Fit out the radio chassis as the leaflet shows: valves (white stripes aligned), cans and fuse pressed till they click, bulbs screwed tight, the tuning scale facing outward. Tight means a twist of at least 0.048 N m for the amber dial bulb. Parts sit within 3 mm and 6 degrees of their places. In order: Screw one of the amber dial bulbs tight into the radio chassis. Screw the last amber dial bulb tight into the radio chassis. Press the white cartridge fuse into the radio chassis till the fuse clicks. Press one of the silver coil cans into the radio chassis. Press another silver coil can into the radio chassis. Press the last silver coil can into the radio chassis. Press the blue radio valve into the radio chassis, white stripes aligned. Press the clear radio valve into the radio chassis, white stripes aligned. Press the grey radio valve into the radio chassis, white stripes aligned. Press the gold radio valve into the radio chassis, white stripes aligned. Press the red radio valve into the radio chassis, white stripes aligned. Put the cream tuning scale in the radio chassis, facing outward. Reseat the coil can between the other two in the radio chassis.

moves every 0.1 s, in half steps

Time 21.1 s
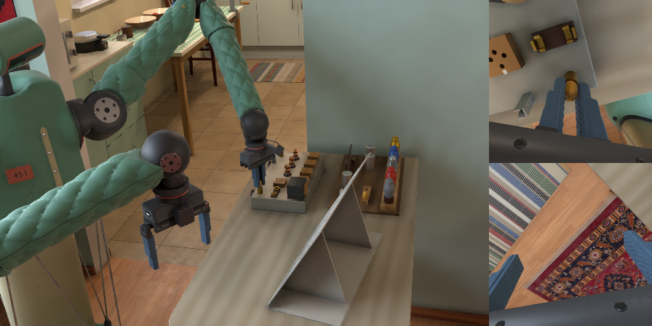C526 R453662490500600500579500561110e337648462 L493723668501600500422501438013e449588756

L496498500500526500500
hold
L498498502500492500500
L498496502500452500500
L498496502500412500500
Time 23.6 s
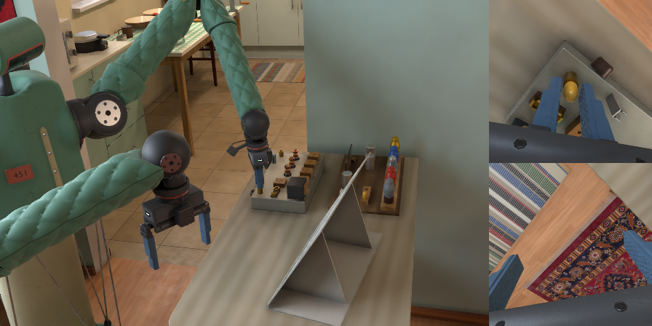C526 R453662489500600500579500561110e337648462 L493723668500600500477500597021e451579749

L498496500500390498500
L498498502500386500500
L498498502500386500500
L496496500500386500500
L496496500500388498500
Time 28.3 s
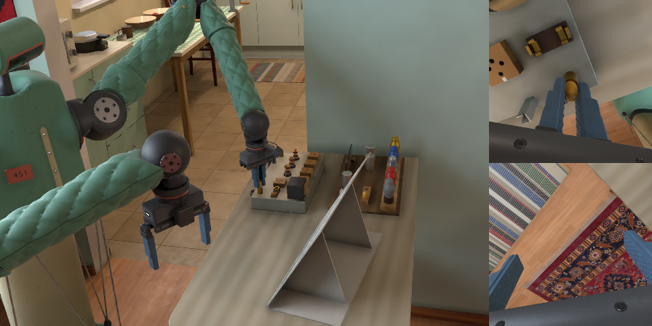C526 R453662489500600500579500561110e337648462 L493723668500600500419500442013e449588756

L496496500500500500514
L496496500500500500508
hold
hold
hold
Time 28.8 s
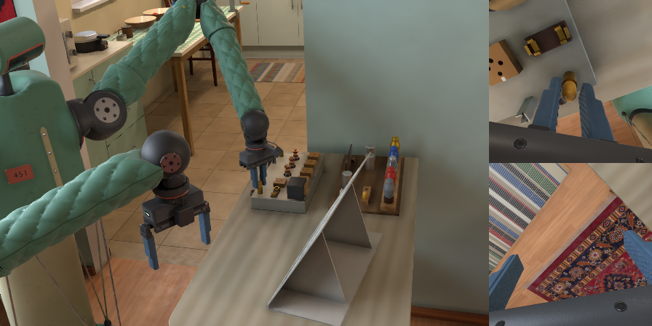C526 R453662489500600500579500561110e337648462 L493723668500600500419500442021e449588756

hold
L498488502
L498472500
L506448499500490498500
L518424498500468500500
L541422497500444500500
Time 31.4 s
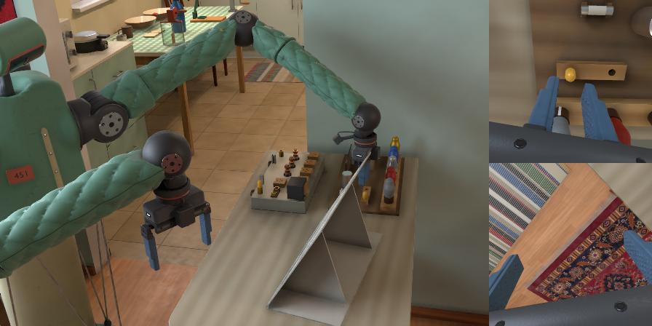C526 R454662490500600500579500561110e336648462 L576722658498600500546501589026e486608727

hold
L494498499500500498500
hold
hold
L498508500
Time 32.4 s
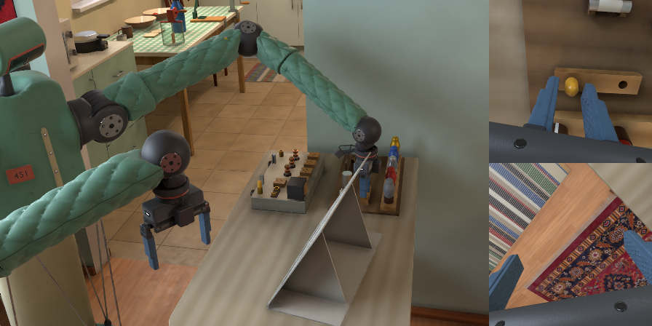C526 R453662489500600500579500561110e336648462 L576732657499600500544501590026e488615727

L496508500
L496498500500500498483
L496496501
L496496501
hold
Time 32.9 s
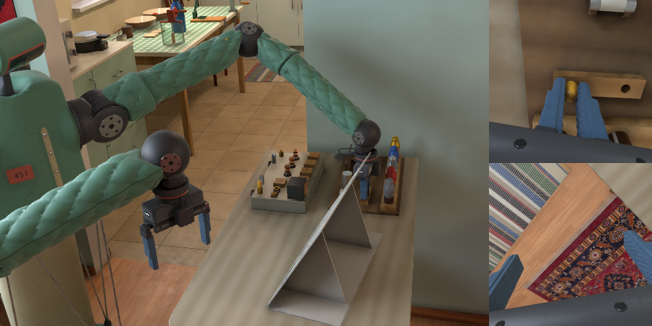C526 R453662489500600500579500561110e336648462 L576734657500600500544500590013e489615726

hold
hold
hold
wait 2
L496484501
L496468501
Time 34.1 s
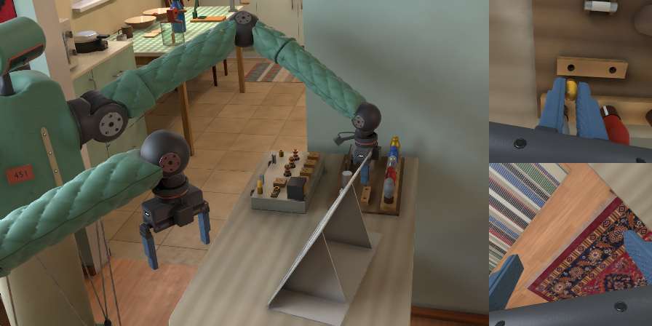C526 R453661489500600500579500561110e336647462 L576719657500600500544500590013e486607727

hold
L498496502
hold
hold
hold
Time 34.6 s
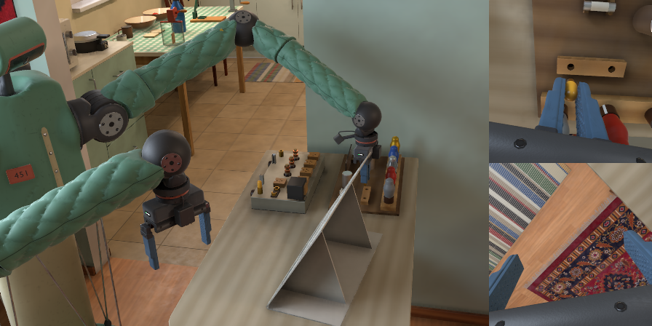C526 R453662490500600500579500561110e336647462 L576719657500600500544500590013e485606727

L496492500
L496492500
hold
hold
L484494514500492500500
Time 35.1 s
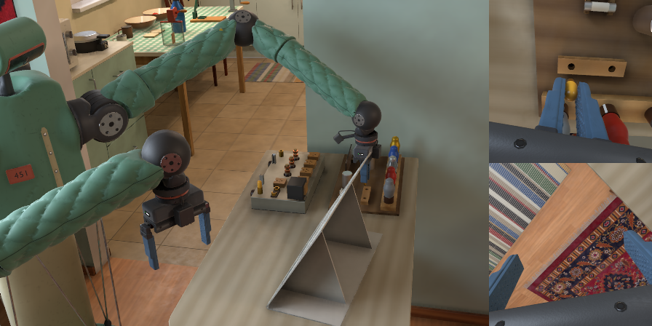C526 R453662489500600500579500561110e336647462 L576719657500600500544500590013e485606727

L470490533500480500500
L451486558500456500500e473450509
L431484582500432500500e461424505
L422482593500412500500e454414500
L420484595500400500500e455418490
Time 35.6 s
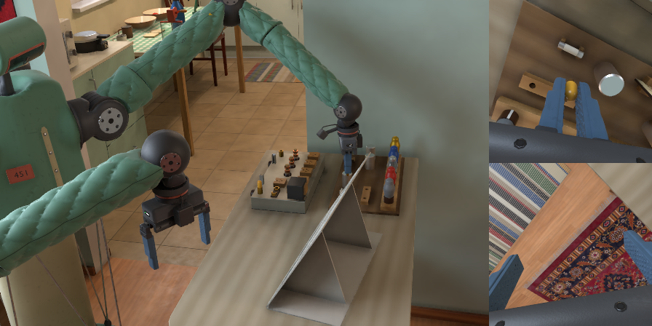C526 R453661489500600500579500561110e336647462 L563716673501600500497500600013e474587730

L427488590502396502500e462426481
L431488586502394502500e469432472
L433488582500394500500e472436466
L433486582500392500500e472440462
L433484582500392500500e469462492
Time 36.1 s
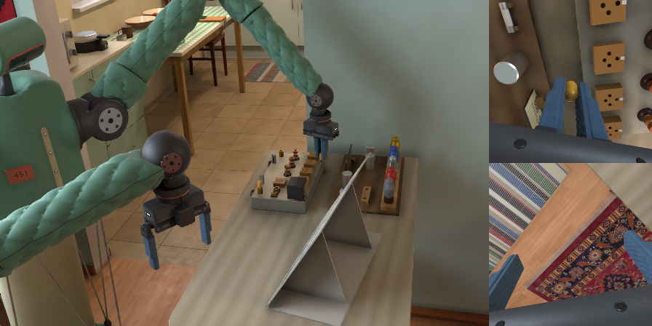C526 R453662490500600500579500561110e337648462 L545714696500600500416500554013e462566724

L433484582500392500500e460482527
L431488582500394500500e457490541
L429488586500394502500e458486533
L424488591500396502500e454484529
L422490595502398500500e460478511
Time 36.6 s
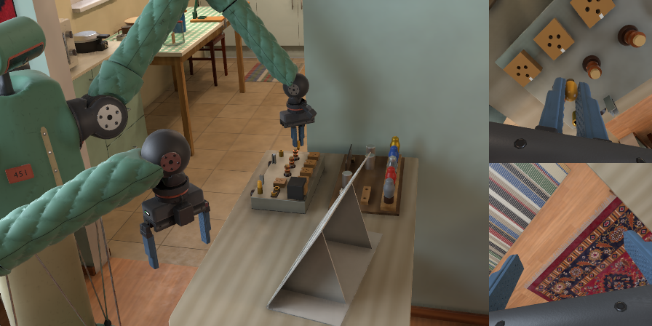C526 R453661490500600500579500561110e337647462 L527711718500600499408500460013e446558732

L427504588502414500500e481482494
L439518573502434500500
L460532547500460500500
L481532524500484500500
L493520509
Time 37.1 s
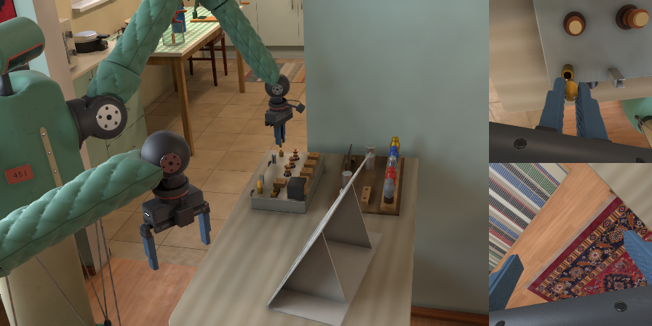C526 R453662489500600500579500561110e337648462 L514717734500600500440500420013e443557733

L496504501502498500500
hold
L496494500500500500500
hold
hold
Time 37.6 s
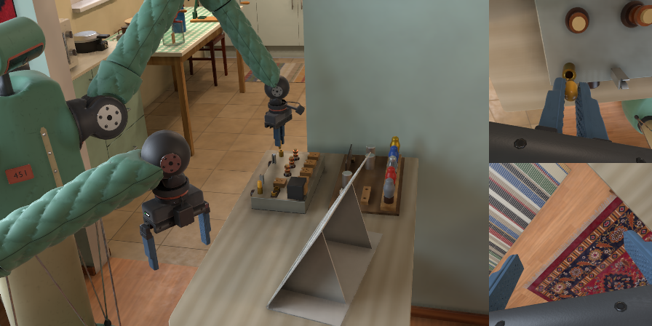C526 R453662489500600500579500561110e337648462 L513718734500600500440500420013e444557732

hold
hold
L500498500
L500498500
L500498500
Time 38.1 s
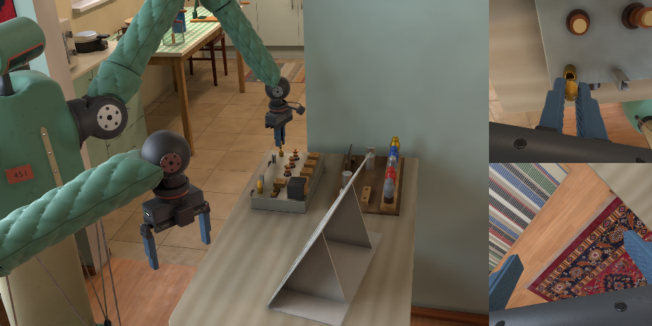C526 R453662489500600500579500561110e337648462 L514719734500600500440500420013e444557732

hold
hold
L498502500
L498508500
L498510500
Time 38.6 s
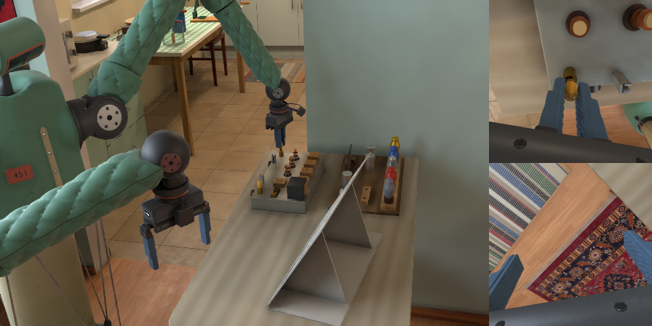C526 R453662489500600500579500561110e337648462 L514720734499600500440500420013e445558732

L498510502
L498506502
L498502502500508498500
L498498500500546498500
L498498500500586500500
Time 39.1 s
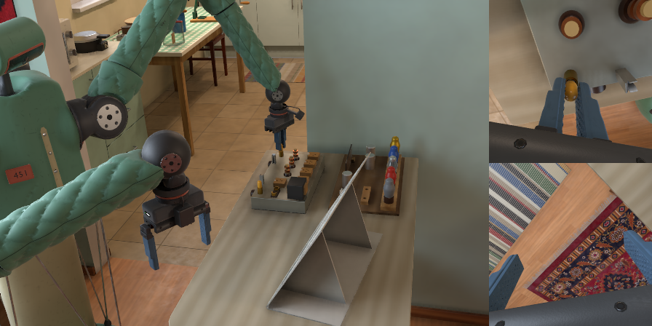C526 R453662489500600500579500561110e337648462 L514722734500600501424500435013e445560735

L498498500498608500500
L498498500498614500500
L498498500498614500500e474546565
L498498500500614500500
L498498498498614500500
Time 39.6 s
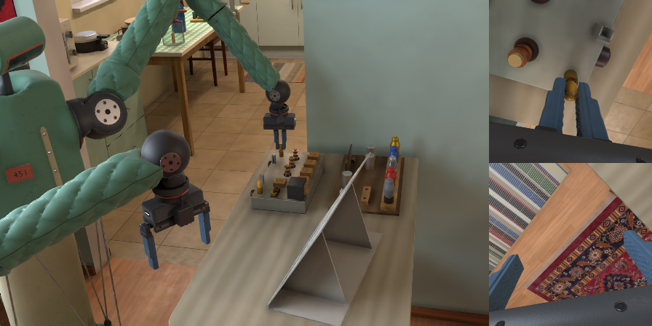C526 R453662489500600500579500561110e337648462 L514722734500600501405500531013e435569752

L498498500498614500500
L498498500498612500500
L498498500500610500500
L498498500500614500500
L498498500500612500500
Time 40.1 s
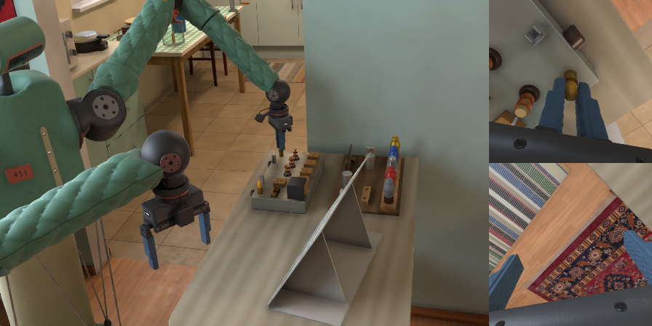C526 R453662489500600500579500561110e337648462 L514722734500600500477500597013e426581766

L498498500500612500500
L496498500500614500500
L496498500500612502500
L498498500500612502500
L498498500500610500500
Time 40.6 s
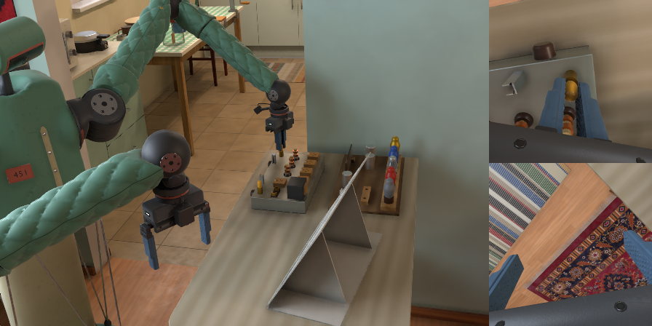C526 R453662490500600500579500561110e337648462 L514722734500600500571500570013e420591774

L498498500500612500500
L498498500500614500500
L498498500500612500500
L498498500500612500500e498538518
L498498500500612500500
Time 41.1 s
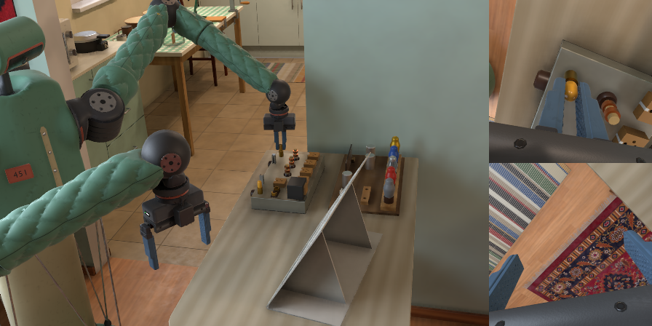C526 R453662490500600500579500561110e337648462 L514722734500600500597500475013e417599779

L498498500498612500500
L498498500498612500500
L498498500500612500500
L498498500500612500500e503532510
L498498500500614500500
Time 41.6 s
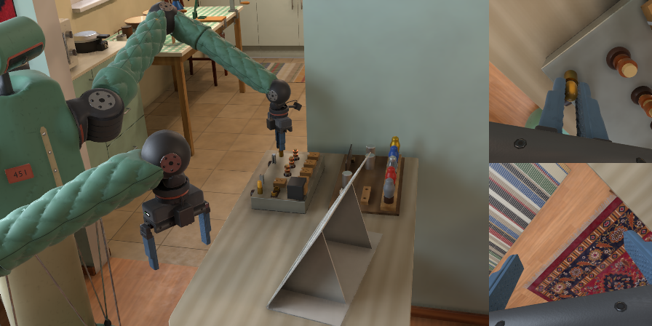C526 R453662489500600500579500561110e337648462 L514722735500600500528500404013e414606783

L498498500498604500514
L498498500498566500508
hold
hold
L498496500500492498500
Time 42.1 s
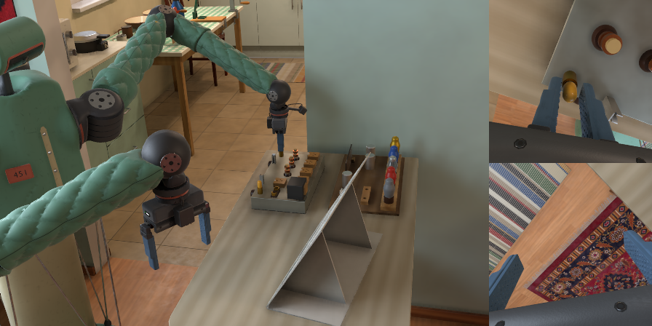C526 R453662489500600500579500561110e337648462 L514723734500600500489500401021e413609784

L498496500500454498500e513498496
L496496501500412500500
L496496501500392500500
L498496500500388500500e524486487
L498496500500388500500
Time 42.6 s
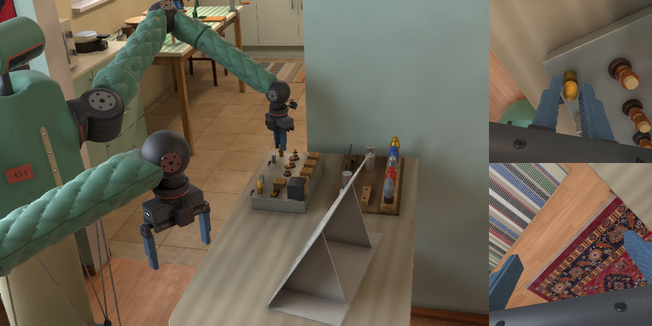C526 R453662489500600500579500561110e337648462 L514722734500600500565500424021e414604782

L498496500500386500500
L498496502500388500500
L498496500500388500500e524482485
L498496502500386500500
L496496501500388500500
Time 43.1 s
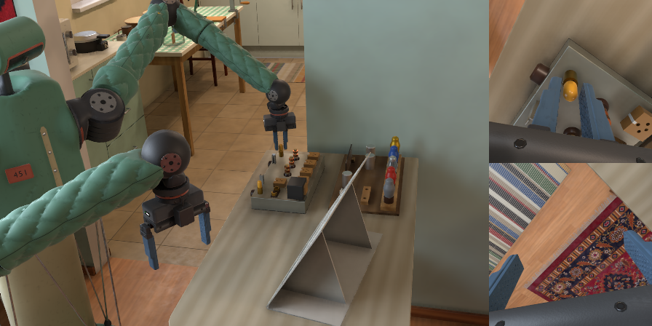C526 R453662490500600500579500561110e337648462 L514722734500600500598500518021e417598778

L498496500500388500500
L498496500500388500500
L498498500500390500500e529478477
L496498501500390500500
L496496501500388500500
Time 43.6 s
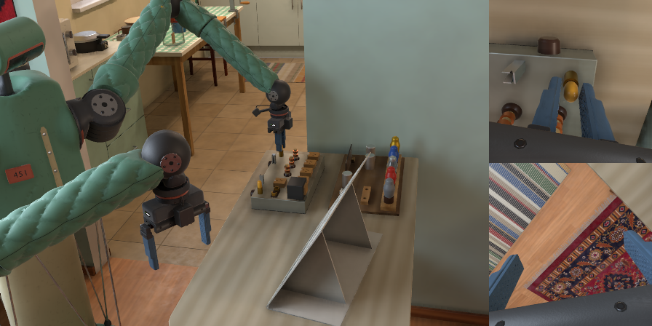C526 R453662489500600500579500561110e337648462 L514723734500600500537500593021e421589773

L498496500500388500500
L498496500500386500500
L498496500500388500500
L498496502500390498500
L498496500500388498500
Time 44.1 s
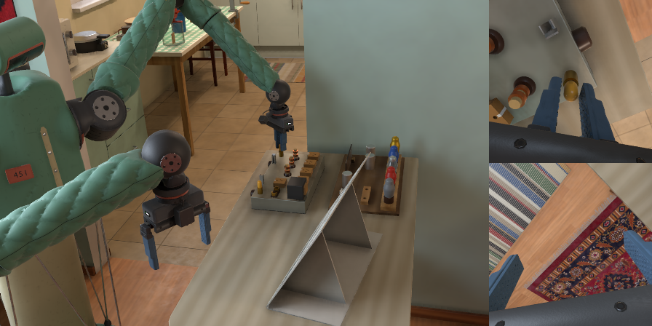C526 R453662490500600500579500561110e337648462 L514722734500600500439500579021e428579764

L496496500500386500500
L496496500500388500500
L498496502500388500500
L498496502500388500500
L498496502500390500500
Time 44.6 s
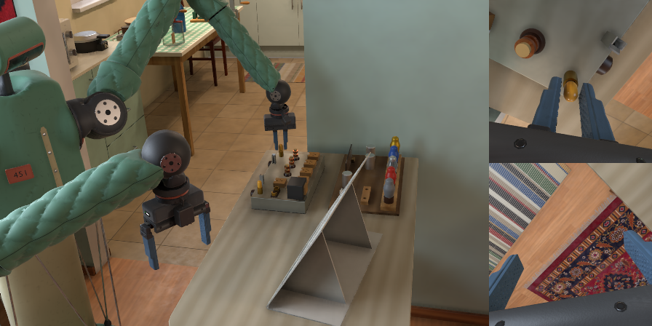C526 R453662489500600500579500561110e337648462 L514722734499600500401499489021e436568750

L496496501500388498500
L498496500500386498500
L498496500500394500500
L498498502500434500500
L496498501500474500500
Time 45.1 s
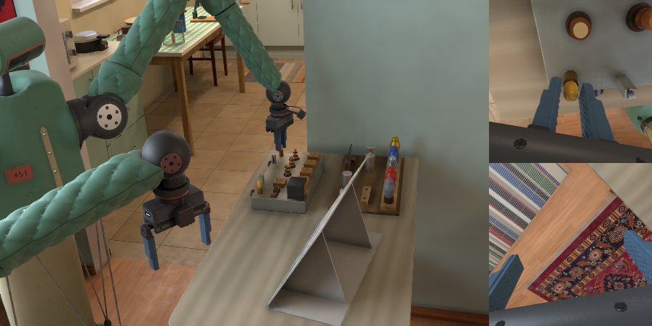C526 R453662489500600500579500561110e337648462 L514722734500600500440500420021e445561736

hold
L498496502500502498488
L498496500
hold
L498496500500500500500
hold
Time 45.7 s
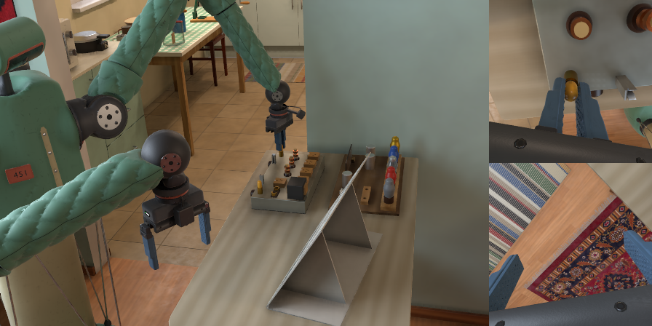C526 R453662489500600500579500561110e337648462 L514722734500600500440500420013e445560735

hold
L498496500500546500500
L498496500500592500500
L498496500498610500500
L498496500498612500500e472546567
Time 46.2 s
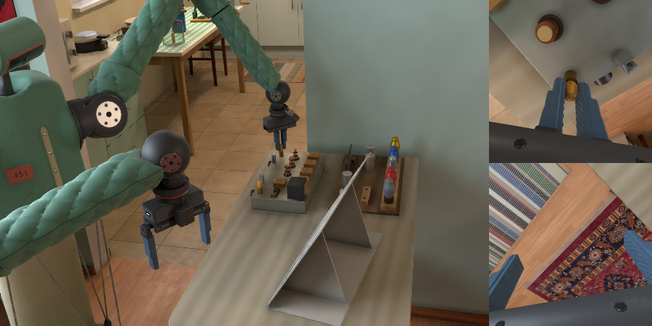C526 R453661490500600500579500561110e337648462 L514722735500600500405500469013e440564744

L498496500498616500500
L498496498500616500500
L498496498498614500500
L498496498498614500500
L498496500498614500500
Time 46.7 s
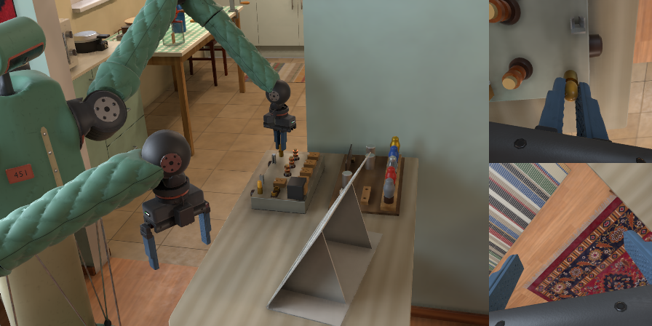C526 R453662490500600500579500561110e337648462 L514723735500600500425500567013e430575760

L496496500500614500500
L496496500500612500500
L496496498500614502500
L496496500498614502500
L496496500498614500500
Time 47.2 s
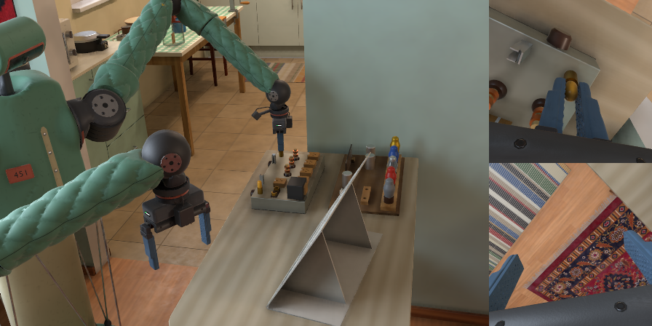C526 R453662490500600500579500561110e337648462 L514723734500600500519500598013e423586771

L496496500500612500500
L496496500500610500500
L498496500500610502500
L498496500500612502500
L498496500500612500500
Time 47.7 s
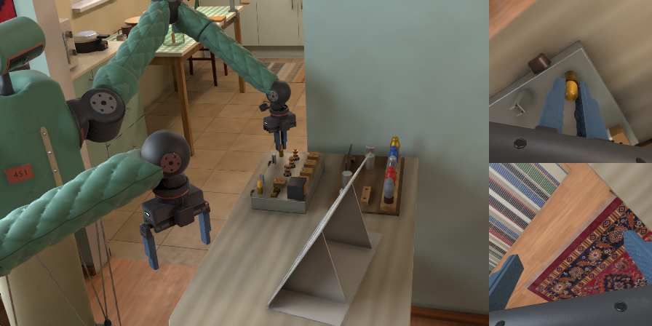C526 R453662490500600500579500561110e337648462 L514723734500600500594500535013e419595777

L498496500498612500500
L498496500500612500500
L498496500500614500500e498538516
L498496500500614500500
L498496500498614500500
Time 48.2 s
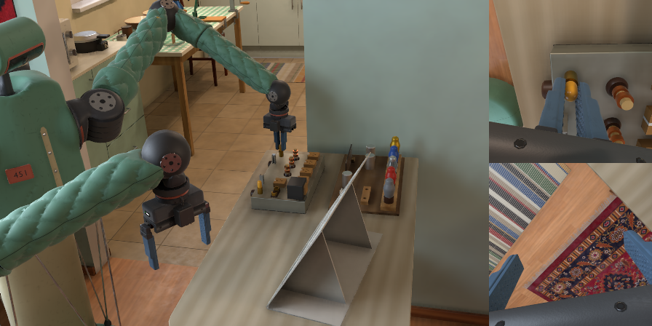C526 R453662490500600500579500561110e337648462 L514723734500600500579501439013e415603781

L498496500498614500500
L498496500500614500500
L498496500500612500500e505530509
L498496500500604500514
L498496500498568500508
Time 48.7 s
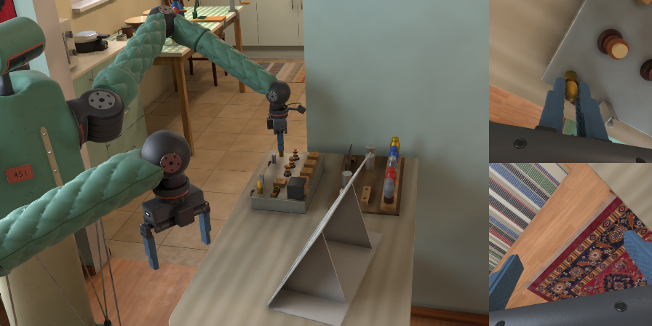C526 R453662490500600500579500561110e337648462 L514723735500600500493500400013e413609784

L498496500500526500500
L498496500500504500500
L498498500500492500500
L498498502500454500500
L498496502500412498500e517492492
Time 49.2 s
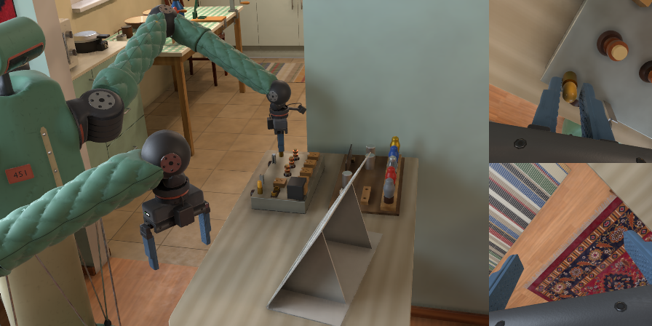C526 R453662489500600500579500561110e337648462 L514723734500600500510500401021e413608783

L496496500500392498500
L496496500500388500500
L498496500500386500500
L500496500500386500500e522484487
L498496500500386500500
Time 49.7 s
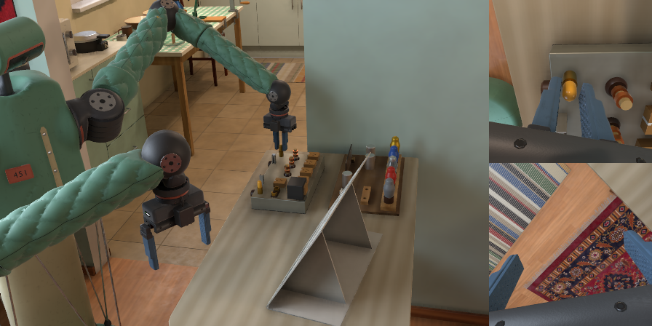C526 R453662489500600500579500561110e337648462 L514723734500600500590500457021e415603781

L496496501500386500500
L496496501500386500500
L496496501500386500500e524480483
L498496500500386498500
L498496500500388500500
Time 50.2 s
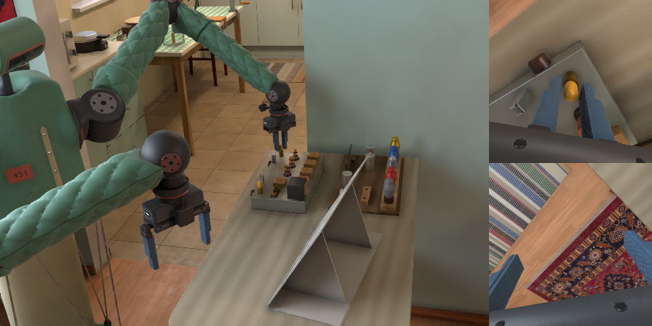C526 R453662490500600500579500561110e337648462 L514723734500600500583500556021e418595777

L498496500500386500500
L498498502500388500500
L498498502500390500500e529478477
L498496500500388500500
L496496500500386500500
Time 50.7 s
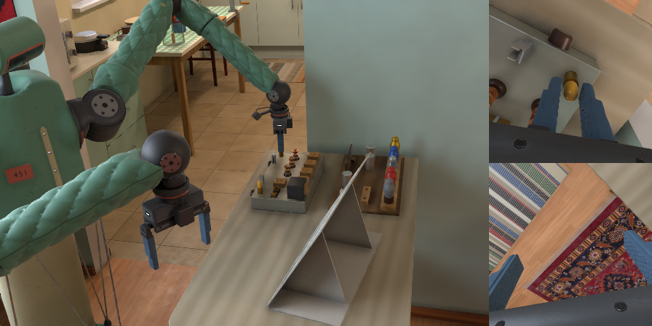C526 R453661490500600500579500561110e337648462 L514723734500600500496500600021e423587771

L496496500500388498500
L498496502500386500500
L498496502500386500500
L498496500500388500500
L496496500500388498500
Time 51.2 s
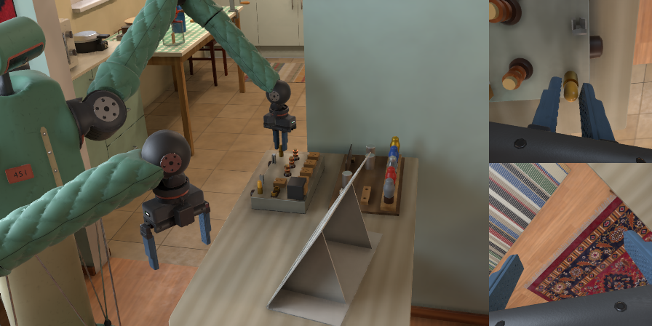C526 R453662489500600500579500561110e337648462 L514723734500600500413500549021e430576761

L496496501500386498500
L498496502500386500500
L498496500500390500500
L498496500500388500500
L496496501500386500500
